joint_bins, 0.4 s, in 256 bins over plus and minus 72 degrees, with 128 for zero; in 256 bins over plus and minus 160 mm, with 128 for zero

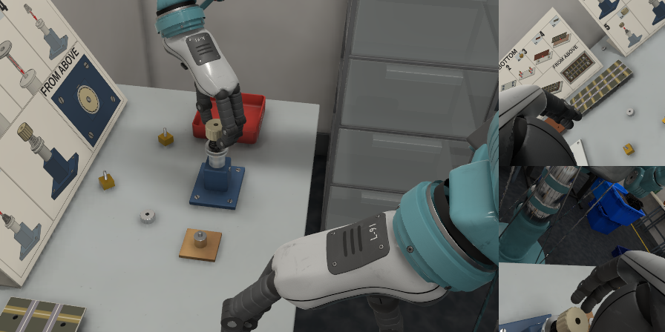R joints 64 22 -43 37 79 -104 -118, 509 -256 119, 0 0 -100, -59 81 0, 39, tips 15 20 124, 24 74 126, 6 74 126. L joints 16 0 -23 139 -11 -115 16, 387 135 228, 0 0 -100, -100 0 0, 96, tips 15 12 123, 21 -106 124, 4 -106 125. Torso joints 368. Base. Camera 427 378 614, 4 -75 -66, -100 -7 1

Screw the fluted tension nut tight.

127 129 129 130 128 129 130 74 128 133 128 128 122 128 128 124 128 128 128 128 128 128 128 128 255 128 128 128 128 128 128 128 128 128 128 128 128 128
